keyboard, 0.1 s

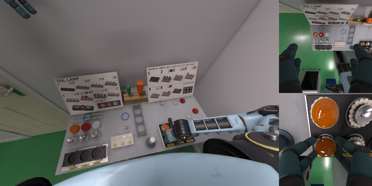R 198 666 120, 0 100 0, 98 0 19, 37, tips 19 -27 131, 19 27 131, -19 27 131, -19 -27 131. L -360 69 305, 0 100 0, 98 0 18, 112, tips 19 66 131, 19 -66 131, -19 -66 131, -19 66 131. Base. Head -10 54. Camera 715, 0 81 59, 100 0 0

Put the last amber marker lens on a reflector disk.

R> z15 index 0 -2 0 middle 0 -2 0 ring 0 3 0
